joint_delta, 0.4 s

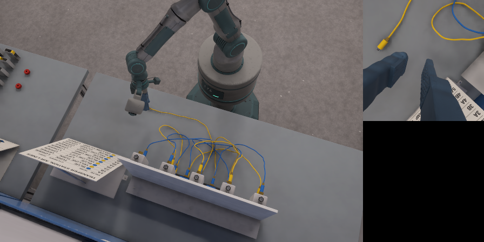R joints 22 14 111 24 48 10, 527 -123 142, 26 22 -94, 70 63 34, 27. Torso joints 50. Base. Camera 866 412 1437, -27 -26 -93, -60 80 -5

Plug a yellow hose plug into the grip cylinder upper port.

R533481591512387615500 B500500500
